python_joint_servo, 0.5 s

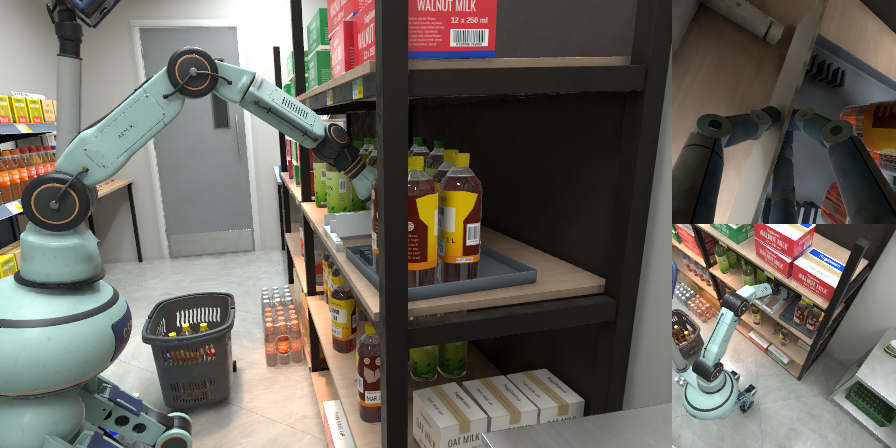R joints -5 34 80 136 -20 -42, 720 5 962, 65 -18 -74, -15 -98 10, 0, tips 0 -11 145, 4 2 146, -6 3 145. Torso joints 221. Base. Camera 292 -1009 1204, 24 94 -24, 97 -26 -4
arm.servo_j([-0.086, 0.588, 1.404, 2.374, -0.355, -0.734])
arm.gripper.move(0.000)
arm.move_thumb(0.000, -0.011, 0.145)
arm.move_index(0.004, 0.002, 0.146)
arm.move_middle(-0.006, 0.003, 0.145)
torso.move(0.221)
base.move(0.000, 0.000, 0.000)

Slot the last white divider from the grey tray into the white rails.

arm.servo_j([-0.132, 0.601, 1.395, 2.353, -0.380, -0.683])
arm.gripper.move(0.035)
arm.move_thumb(0.000, 0.014, 0.128)
arm.move_index(-0.028, -0.017, 0.114)
arm.move_middle(0.025, -0.015, 0.115)
